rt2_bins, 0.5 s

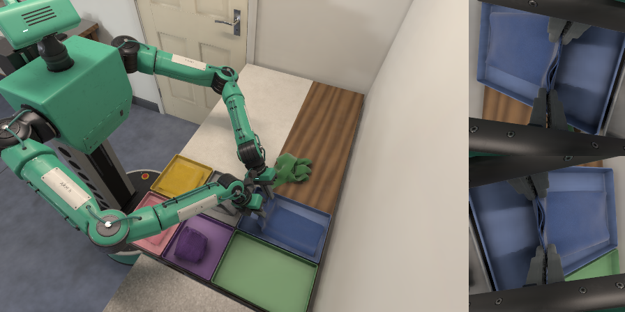R 774 8 67, 53 18 -83, 84 1 54, 4. L 774 94 68, 53 -17 -83, -84 -2 -54, 3. Base. Camera 881 -453 1013, -26 55 -79, 90 43 0

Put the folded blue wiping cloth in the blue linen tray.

0 110 127 102 128 136 128 255 110 128 102 129 136 128 248 128 128 128
